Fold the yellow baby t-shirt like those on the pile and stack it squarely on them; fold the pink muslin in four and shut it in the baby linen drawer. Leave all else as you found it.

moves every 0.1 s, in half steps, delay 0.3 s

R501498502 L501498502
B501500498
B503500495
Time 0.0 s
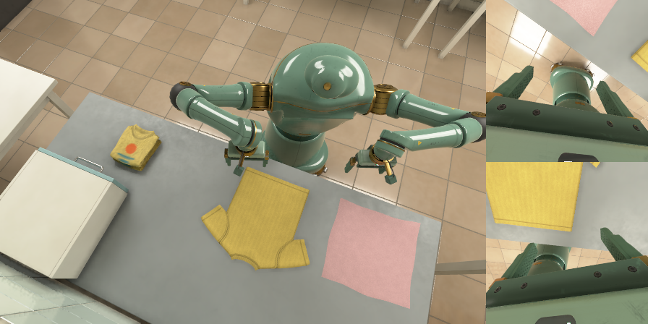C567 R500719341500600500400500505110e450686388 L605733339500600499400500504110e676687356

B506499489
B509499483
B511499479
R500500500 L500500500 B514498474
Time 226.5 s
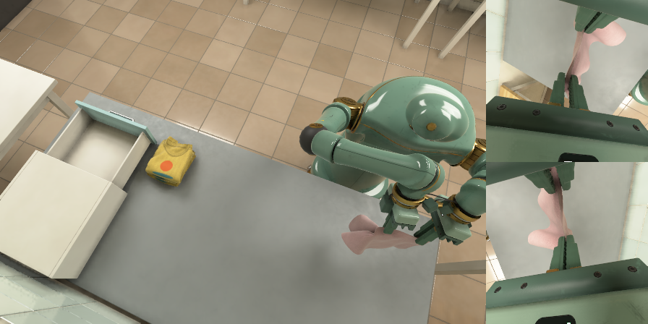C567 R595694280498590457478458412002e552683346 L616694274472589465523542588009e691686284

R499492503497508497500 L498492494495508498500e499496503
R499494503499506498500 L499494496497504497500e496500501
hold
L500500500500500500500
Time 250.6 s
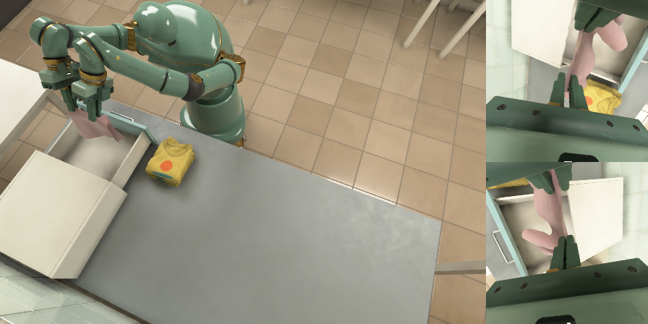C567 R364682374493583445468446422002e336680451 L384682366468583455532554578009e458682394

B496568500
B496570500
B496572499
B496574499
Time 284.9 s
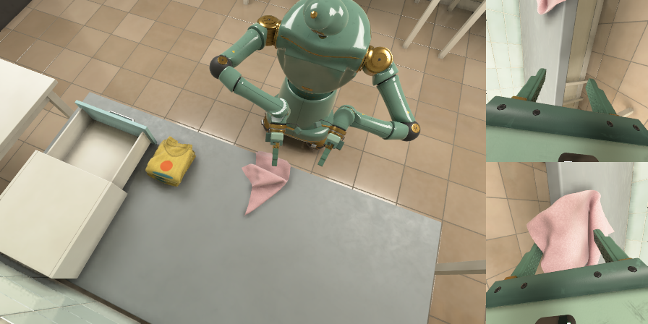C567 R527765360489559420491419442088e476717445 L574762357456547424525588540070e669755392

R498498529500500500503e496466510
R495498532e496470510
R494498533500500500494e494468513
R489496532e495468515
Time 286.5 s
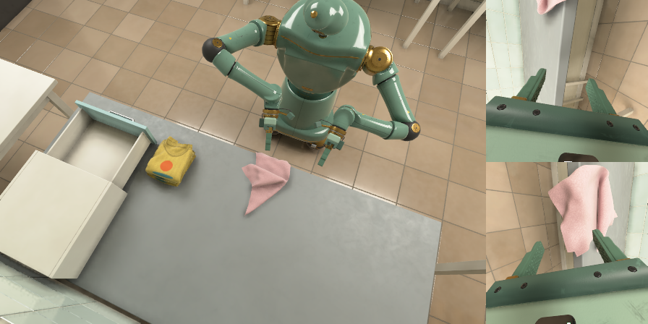C567 R521764377490559420491419442085e470703455 L574762357456547424525588540070e669755392

L495494504501500497496
R498498501 L490490506503502497489
R496498501 L483486507507502497500
L481484506509500496492
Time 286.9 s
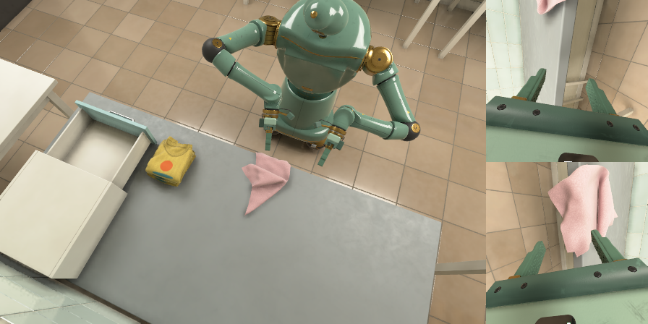C567 R521764377490558420491419442080e470703455 L574762357456547424525588540070e669755392

R496498501 L477482507509502494500
R494498502e491508506 L475480508509502494491
R494498502502500499500e491510506 L473480508510502494500
R494500502502500499503 L469482508510502494489
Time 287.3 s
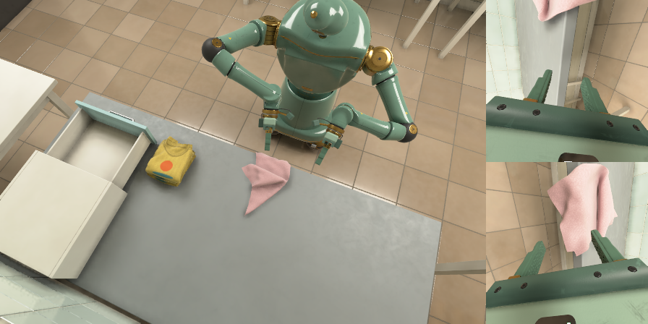C567 R521764377490558420491419442080e470704455 L571759358456551426527586543051e664753389

R496498501 L466486507512502493500
R496498501500500500496e491510506 L464490508512502493494
R494498502e491512506 L463494504512502491500
R493498503 L460496503510502492494
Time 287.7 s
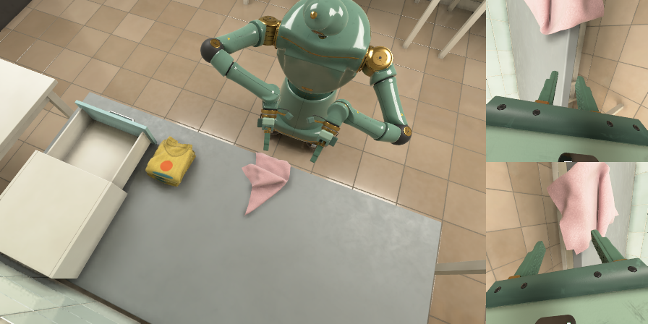C567 R520764377490559420491420441082e468705456 L565755359458558431532581549031e655750385

R494498502 L455498501510502494500
R494498502e491512506 L453498495512502493495
R494498502e490518506 L451498491512502493500
R494498502e491516506 L451498489510502494495
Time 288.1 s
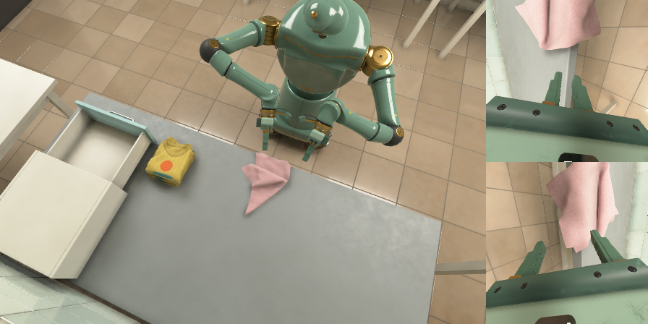C567 R518764377490560420491420441078e467707457 L557754360461567437538574555019e645747382

R494496502500500500503 L452496489510502494500
R494500502 L454498488510502494500
R494500500500500500496 L461498488509502494500
R496498501500500500495 L465498488509502496492
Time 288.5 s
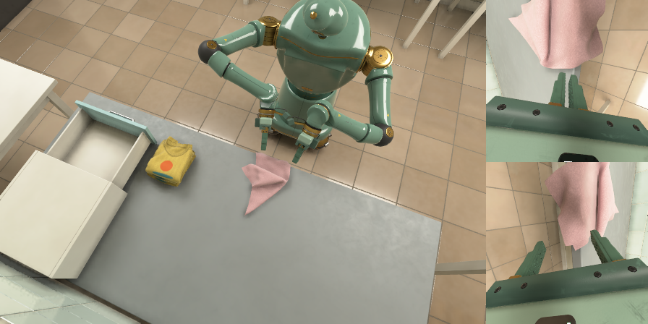C567 R517764377490560420491420441078e465709459 L546754358464574444542567561008e633743381

R497498503 L472498490507502497500
R496498501 L477502492506500498500
R496498501 L484512493
R496498501 L488524496500500500500
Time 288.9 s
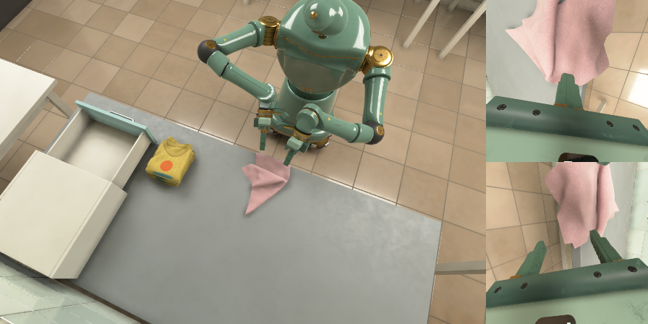C567 R516764378490560421490420441076e464710459 L537754356467580450546560565000e623740382

R496498501 L492530497
L494528496
L497516499
R501498502
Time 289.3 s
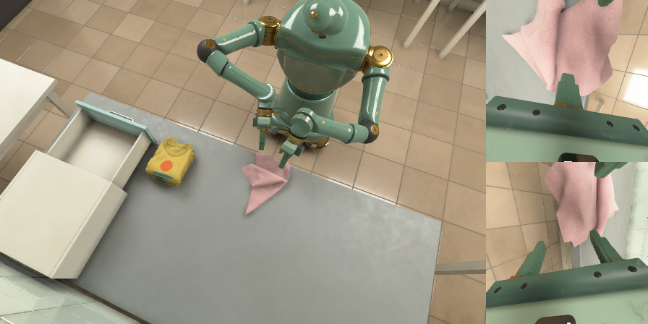C567 R515764378490560421490420441076e464710460 L533757354468582452547558567000e619741383

hold
hold
hold
hold
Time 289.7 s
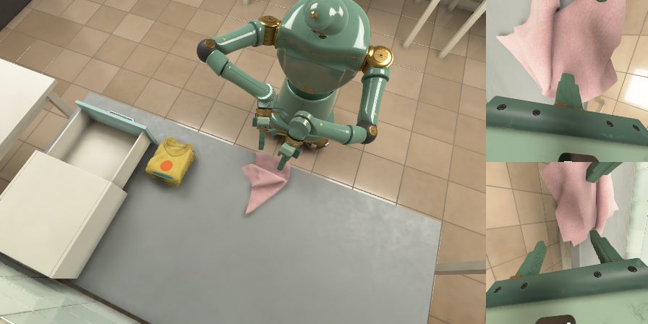C567 R515764378490560420491420441076e464710461 L533761353467581452547558567000e619743383

hold
R500502496
R500504489500500500505
R500506485
R501506480498500501503
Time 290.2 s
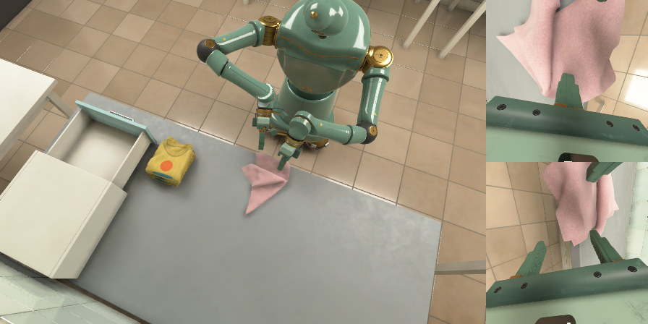C567 R514764378490560421490420441076e464710461 L533761353467581452547558566000e619743383

R500504478
R497504475
R497502475e505502491
R498500473497500499500e507498491
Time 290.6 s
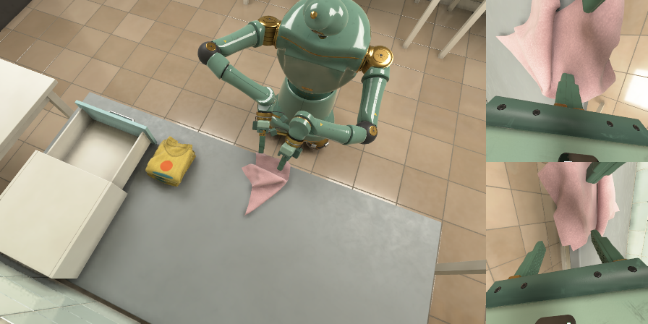C567 R514765374490559420491420441079e465711459 L533761353467581452547558566000e619743383

R497498475e507500491
R496498478
R497498482
R498498484500500500503
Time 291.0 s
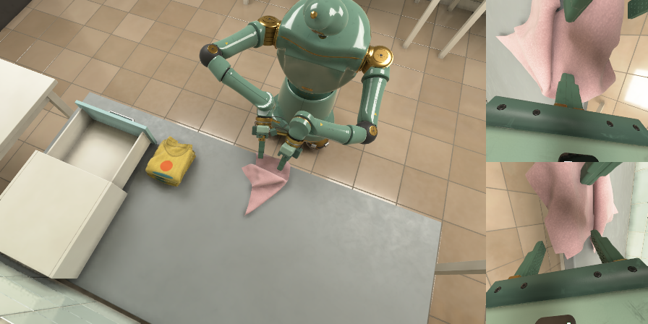C567 R514766368490559420490419442079e467712456 L533761353467581452547558566000e619743383

R499496492
R499494498500500500493
R499492503
R499494503500500500496
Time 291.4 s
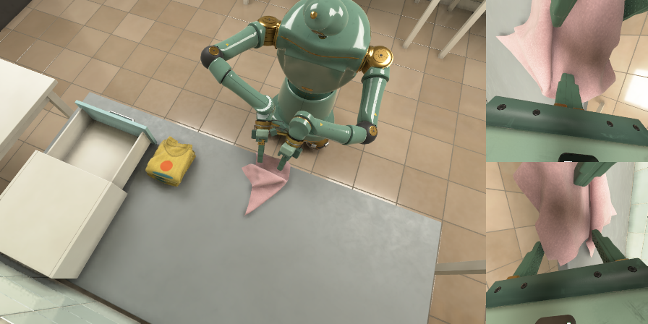C567 R513766365490559420490419442082e467713455 L533761353467581452547558566000e619743383

R500492500
R501492502500500500494
R500492504
R500492506500500500494
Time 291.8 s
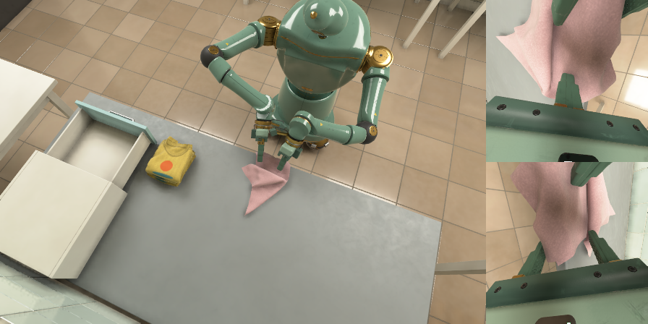C567 R513765365490559420490419442072e467712455 L533761353467581452547558566000e619743383

R503492507
R504490509498500501493
R501492508
R500492506501500502494
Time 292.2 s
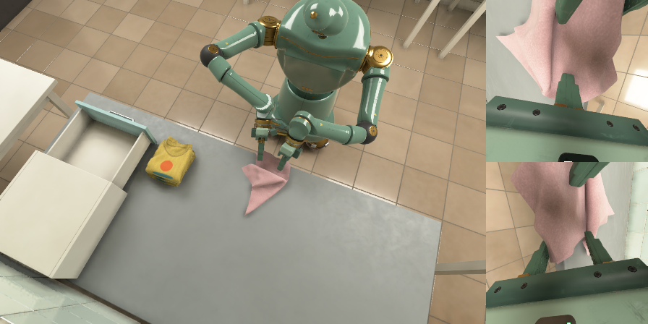C567 R513763365490559420490419442060e467712455 L533761353467581452547558567000e619743383

R501490504
R501492504500500500494
R499492503
R499492503500500500495
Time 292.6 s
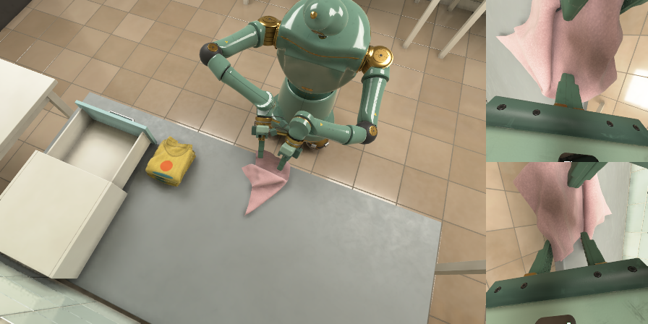C567 R513761367490559420491419442047e467711456 L533761353467581452547558566000e619743383

R501494502
R500494500
R500496500
hold
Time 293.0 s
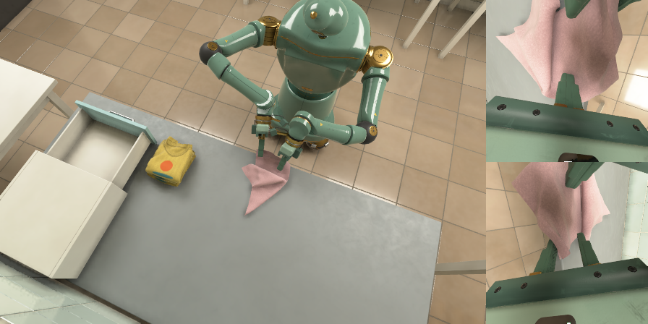C567 R513760367490559420491419442036e466710457 L533761353467581452547558566000e619743383

hold
R501500504500500500493
R500502506500500500486
R500502506
R500504506500500500493
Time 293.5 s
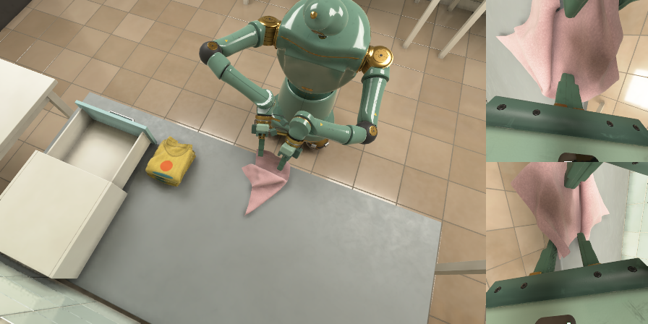C567 R513759367490559420491419442036e466710457 L533761353467581452547558566000e619743383

R502504506
R502504506
hold
R499500503
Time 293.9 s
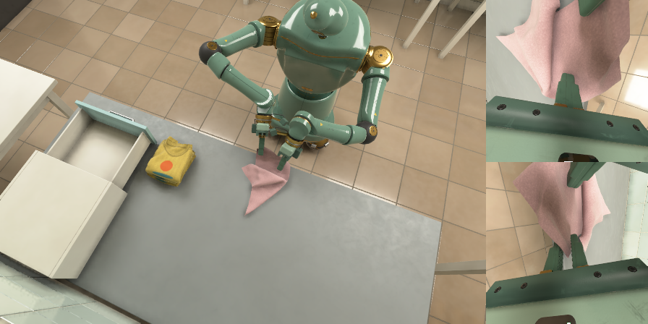C567 R513760369490559420491419442015e466710457 L533761353467581452547558566000e619743383

hold
hold
R501502504500500500493e499494503
R502504506500500500485
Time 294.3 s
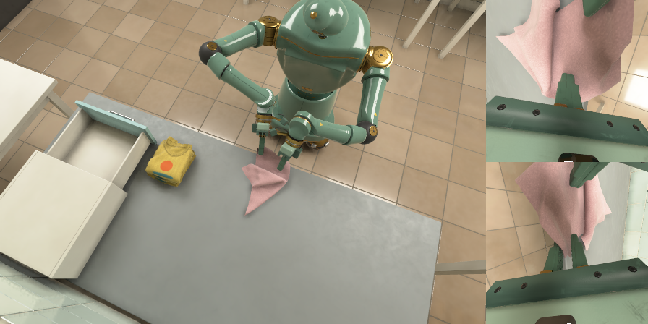C567 R513761369490559420491419442015e466710457 L533761353467581452547558566000e619743383

hold
R501502502 L500504500
L497504499
L496502495
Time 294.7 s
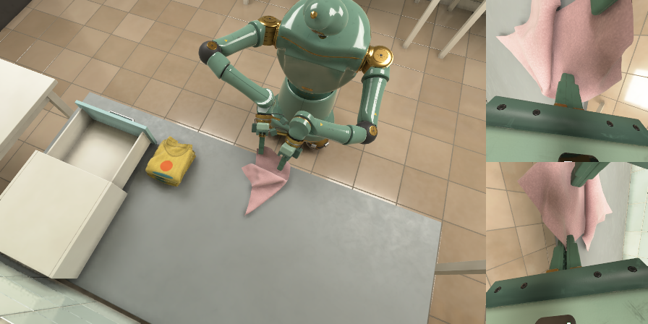C567 R514761370490559420491419442002e466710458 L533761353467581452547558566000e619743383

L494502491
L494502490
L491502488
L491502488
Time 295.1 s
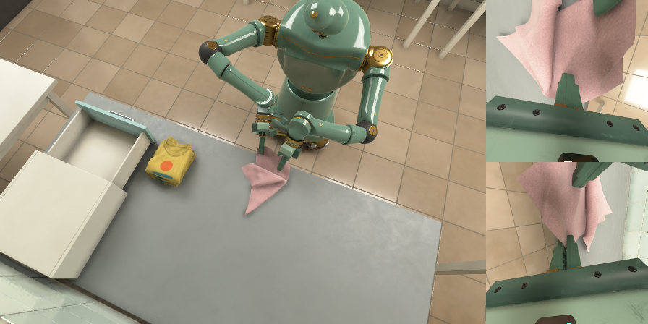C567 R514761370490559420491419442002e466710458 L532761353467581452547558567000e618743383

L491502488
L493502488
L494502490
L495500493
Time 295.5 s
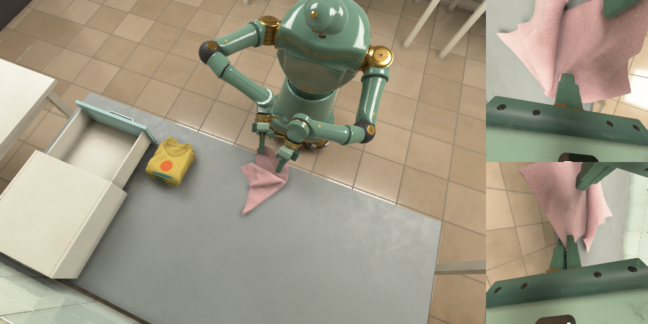C567 R514761370490558420491419442002e466710458 L530761351467582452547558567000e616742384

L499490496
L504480499
L508468503
L510466504500500500514
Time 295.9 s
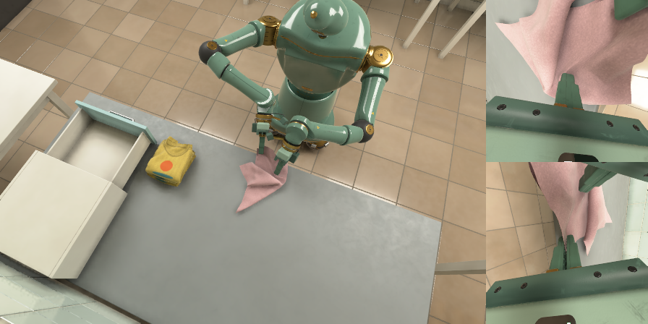C567 R514761370490558420491419442002e466710458 L529760349468582452547558567000e615741384

L513472506498500501507
L516480507496500501500
L519486510493500505500
L522490511488498507516
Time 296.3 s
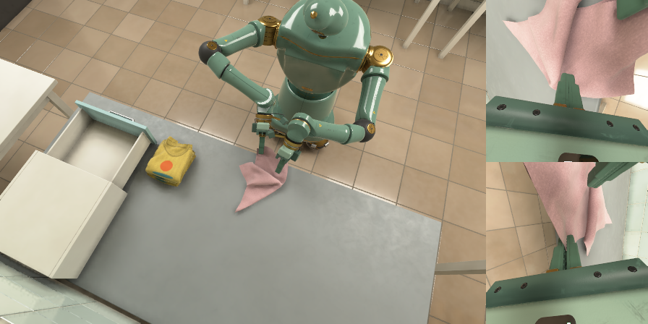C567 R514761370490559420491419442002e466710458 L530755349467582452547558567012e615739383

L526494516486498508500
L529494519486498508509
L532496522487498510500
L532496522487498510509
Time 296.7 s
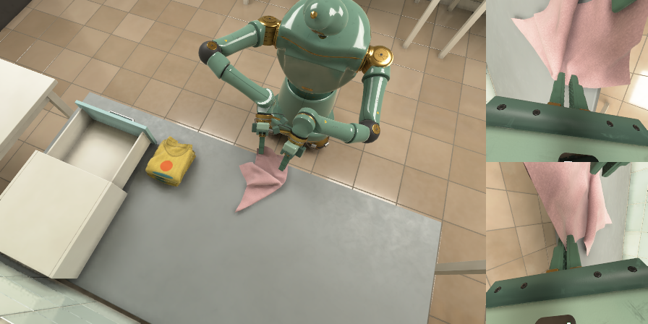C567 R514761370490559420491419442002e466710458 L534752351465578448545563564020e620739382

L533496523486498508500
L530496527486500508509
L526498526487500510500
L521500526487498510507
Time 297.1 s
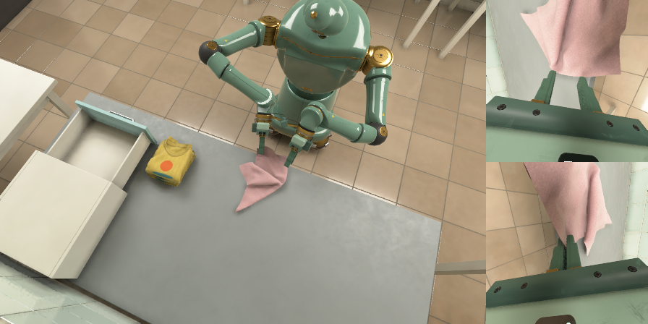C567 R514761370490559420491419442002e466710458 L541751355461569439539572557038e629743381

L517500526486498508500
L510502526486498508505
L508506525486500508500
L505510524486500508505
